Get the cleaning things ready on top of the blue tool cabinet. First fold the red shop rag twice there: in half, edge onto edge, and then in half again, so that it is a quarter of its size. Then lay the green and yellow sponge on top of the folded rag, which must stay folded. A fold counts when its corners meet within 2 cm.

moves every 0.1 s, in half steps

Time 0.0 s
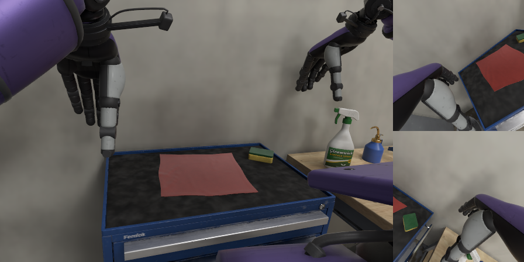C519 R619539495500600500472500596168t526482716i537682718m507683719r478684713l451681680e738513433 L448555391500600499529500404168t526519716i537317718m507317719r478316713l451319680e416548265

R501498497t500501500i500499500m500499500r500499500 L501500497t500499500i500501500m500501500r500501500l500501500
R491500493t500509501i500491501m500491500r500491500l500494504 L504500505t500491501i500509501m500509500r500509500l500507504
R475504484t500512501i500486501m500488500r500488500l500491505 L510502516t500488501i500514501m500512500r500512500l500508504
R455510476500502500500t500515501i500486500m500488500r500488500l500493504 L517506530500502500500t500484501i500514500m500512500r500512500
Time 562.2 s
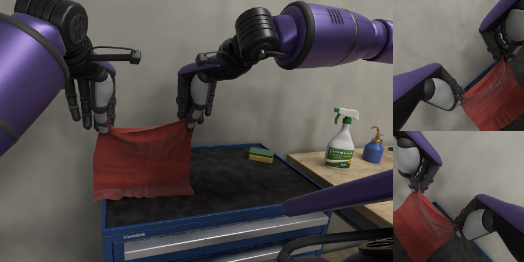C519 R495560436487597520448476582000t526573718i537593721m507589720r478588713l452591691e646496410 L437560418497597524513524404000t526430718i537407721m507411718r478412713l452408691e418569271

hold
L501500497
hold
hold
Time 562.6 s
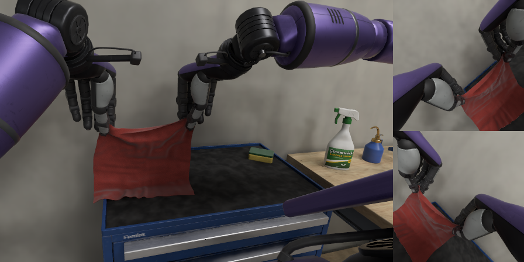C519 R495560435487597520448476582000t526573718i537593721m507589720r478588713l452591691e646495410 L437560418497597524513524404000t526430718i537407721m507411718r478412713l452408691e418569271

hold
hold
hold
hold
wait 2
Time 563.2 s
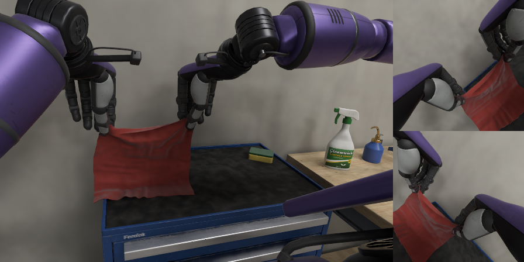C519 R495560435487597520448476582000t526573718i537593721m507589720r478588713l452591691e646495410 L437560418497597524513524404000t526430718i537407721m507411718r478412713l452408691e418569271

hold
hold
hold
hold
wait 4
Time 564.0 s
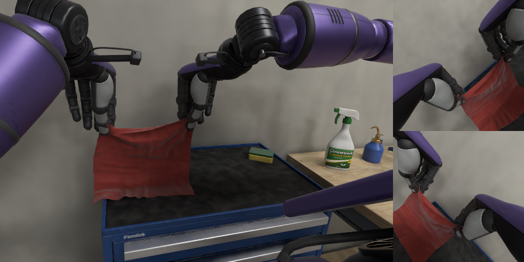C519 R495560435487597520448476582000t526573718i537593721m507589720r478588713l452591691e646495410 L437560418497597524513524404000t526430718i537407721m507411718r478412713l452408691e418569271

hold
hold
hold
hold
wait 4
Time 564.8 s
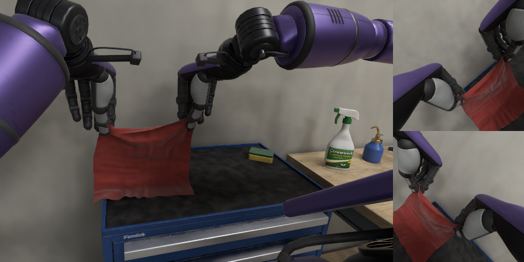C519 R495560435487597520448476582000t526573718i537593721m507589720r478588713l452591691e646495410 L437560418497597524513524404000t526430718i537407721m507411718r478412713l452408691e418569271

hold
hold
hold
hold
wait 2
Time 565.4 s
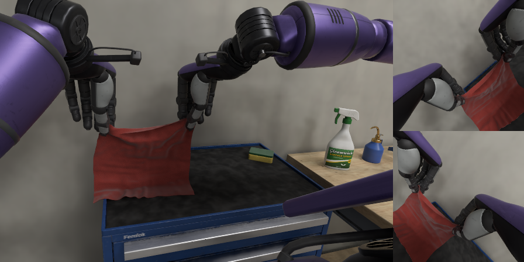C519 R495560435487597520448476582000t526573718i537593721m507589720r478588713l452591691e646495410 L437560418497597524513524404000t526430718i537407721m507411718r478412713l452408691e418569271

hold
hold
hold
hold
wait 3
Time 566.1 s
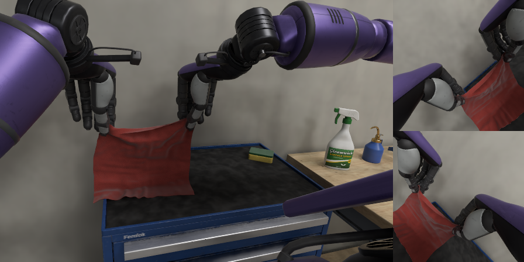C519 R495560435487597520448476582000t526573718i537593721m507589720r478588713l452591691e646495410 L437560418497597524513524404000t526430718i537407721m507411718r478412713l452408691e418569271

R491522516500502500500 L489522521
R481544535500504500500 L476548545500502500500
R474558546e469568509 L470564558500504500500
R475554541e475588518 L470556553
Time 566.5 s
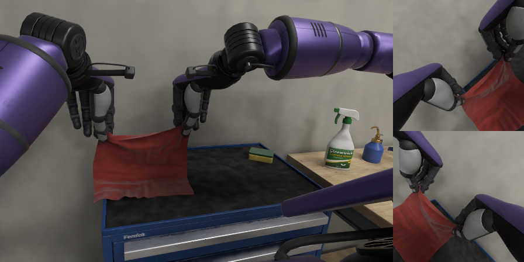C519 R491569443489597520449477583000t526573718i537593721m507589720r478588713l452591691e642501410 L432571427498597522511522403000t526430718i537407721m507411718r478412713l452408691e420573276

R483542523504500505500e483576517 L477540532
R489536504506500506500e486552509 L485530512510498503500
R493540481509500507500e494550513 L491538486512498504500e500516460
R500546464511500507500e496568518 L497544467511498502500e491488418
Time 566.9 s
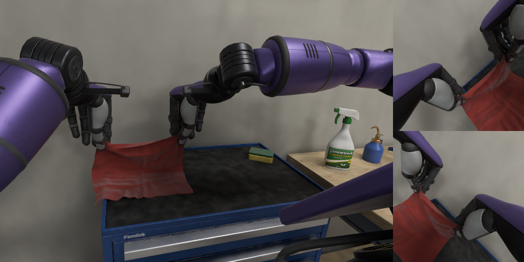C519 R489578444486596523449473582000t526573718i537593721m507589720r478588713l452591691e640511412 L429579429497596527511527404000t526430718i537407721m507411718r478412713l452408691e420576273

R506544457508500505500e497564516 L503542456511498500500e493476415
R510536458506500504500 L507534455509498501500e495472429
R508536459503500503500 L504534454506500500500e496454436
R506534459503500501500 L501534455504500499500e497440444
